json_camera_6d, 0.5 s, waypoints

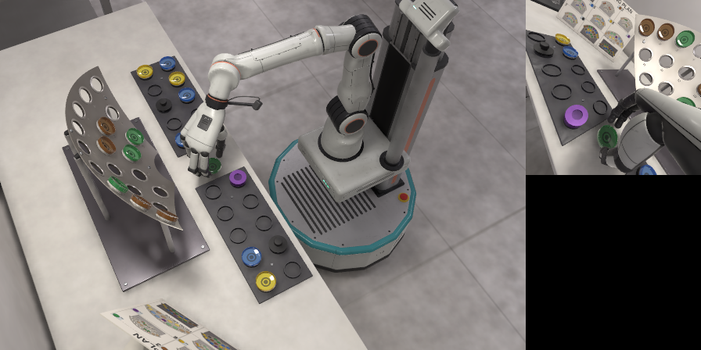R -155 -40 1641, 0 54 84, -52 72 -46, 54, tips 22 29 177, 34 104 178, 9 104 178, -14 57 94, -31 56 85. Base. Camera 2254, 0 -54 -84
{"arm": {"position": [-0.155, -0.040, 1.641], "rotation": [0.853, 0.442, -0.279, -0.522, 0.719, -0.458], "gripper": 0.054, "thumb": [0.022, 0.029, 0.177], "index": [0.034, 0.104, 0.178], "middle": [0.009, 0.104, 0.178], "ring": [-0.014, 0.057, 0.094], "little": [-0.031, 0.056, 0.085]}, "base": [0.000, 0.000, 0.000]}

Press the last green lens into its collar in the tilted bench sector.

{"arm": {"position": [-0.155, -0.035, 1.650], "rotation": [0.852, 0.443, -0.278, -0.523, 0.718, -0.459], "gripper": 0.033, "thumb": [0.023, 0.051, 0.172], "index": [0.033, 0.093, 0.176], "middle": [0.009, 0.093, 0.175], "ring": [-0.014, 0.057, 0.090], "little": [-0.030, 0.056, 0.082]}, "base": [0.000, 0.000, 0.000]}
